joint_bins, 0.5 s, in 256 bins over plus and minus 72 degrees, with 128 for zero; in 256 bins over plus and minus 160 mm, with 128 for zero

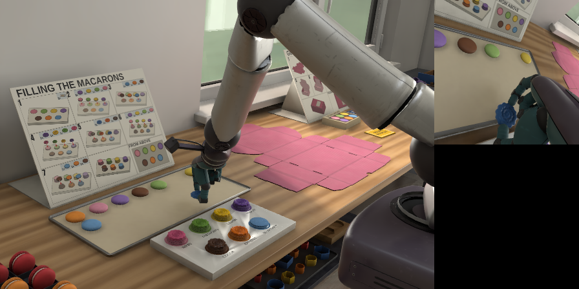R joints -21 58 -32 99 -32 1 81, 606 -78 45, 0 0 -100, 78 -63 0, 19, tips 17 23 107, 17 70 107, 7 44 64, -10 41 57, -22 41 51. Torso joints 730. Camera -111 797 599, 57 -74 -34, -77 -63 7

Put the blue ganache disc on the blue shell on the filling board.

114 131 108 161 133 97 128 11 128 128 128 128 128 128 128 129 127 128 129 127 128 128 128 128
